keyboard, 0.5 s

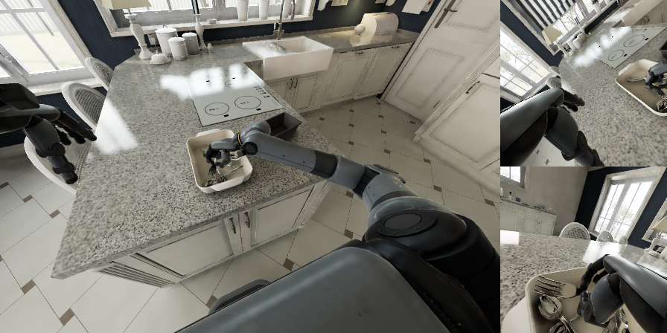R -138 486 425, -36 91 -21, -86 -23 46, 0, tips 17 38 107, 25 54 108, 6 44 66, -13 42 58. L -344 237 234, 0 100 0, 38 0 -92, 96, tips 17 13 122, 29 -106 123, 6 -107 125, -18 -107 121. Camera 556, 0 76 65, 100 0 0

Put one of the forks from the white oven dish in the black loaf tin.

R> a2 r55 s16 e1 j1
